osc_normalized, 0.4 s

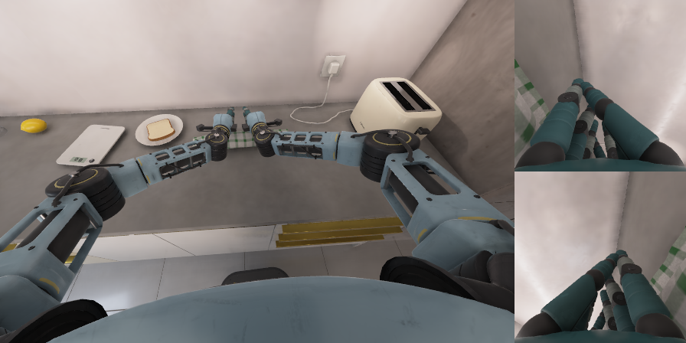R 708 -47 102, 97 16 -19, -19 -3 -98, 0, tips 18 19 129, 19 30 141, -19 10 140, -19 -12 140. L 709 43 103, 97 -14 -19, 19 -3 98, 0, tips 18 -21 129, 19 -31 141, -19 -10 140, -19 10 139. Base. Camera 126 -8 539, 56 -6 -83, -11 -99 0

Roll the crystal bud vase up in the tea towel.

[-0.173, -0.002, 0.025, 0.000, 0.000, 0.000, 1.00, 0.000, 0.000, 0.000, 0.000, -0.008, 0.000, 0.000, 0.000, 0.000, 0.000, 0.000, 0.000, -0.178, -0.003, 0.025, 0.000, 0.000, 0.000, 1.00, 0.000, 0.000, 0.000, 0.000, 0.000, 0.000, 0.000, 0.000, 0.000, 0.000, 0.000, 0.000, 0.000, 0.000, 0.000]
